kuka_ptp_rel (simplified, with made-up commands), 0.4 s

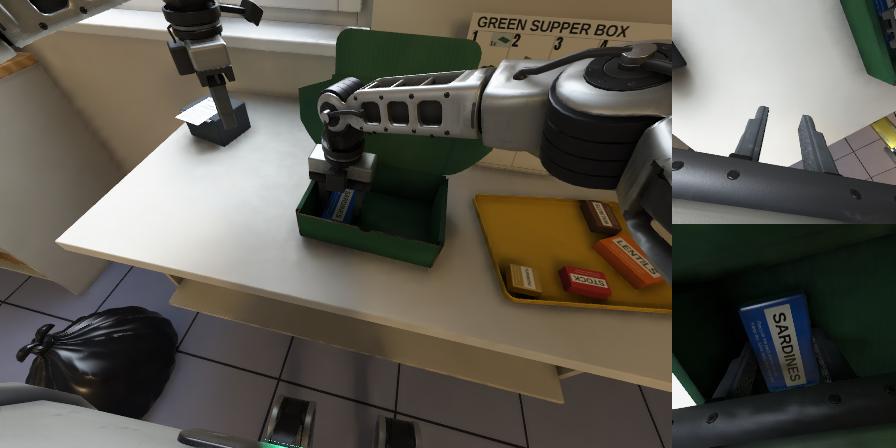R joints 92 -8 -114 56 -73 71 -113, 494 66 20, 0 0 -100, -13 -99 0, 57. L joints 98 44 -87 78 94 -99 -19, 520 273 181, 0 0 -100, -80 -60 0, 34. Torso joints 359. Base. Camera 115 13 426, 63 11 -77, 17 -99 0

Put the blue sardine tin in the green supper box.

R: PTP_REL {A1 0.15, A2 0.17, A3 -0.15, A4 0.64, A5 -0.35, A6 -0.45, A7 0.47}
R: GRIP(72.1)
